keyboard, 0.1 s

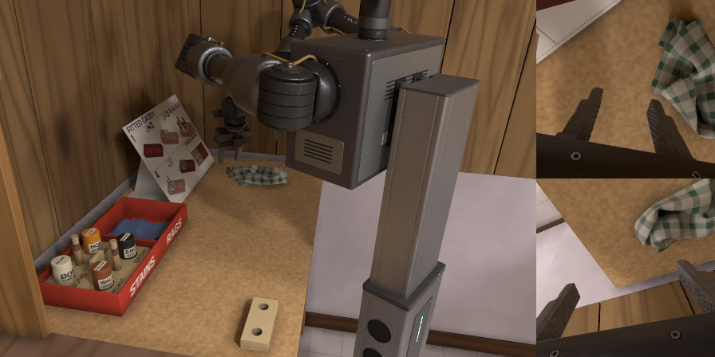R 96 490 1371, 12 92 37, -95 0 31, 110. L -117 562 1362, -15 96 25, 85 0 52, 51. Base. Camera 683, 1 42 91, 100 -3 0

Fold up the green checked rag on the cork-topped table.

B 14 0 -2.3
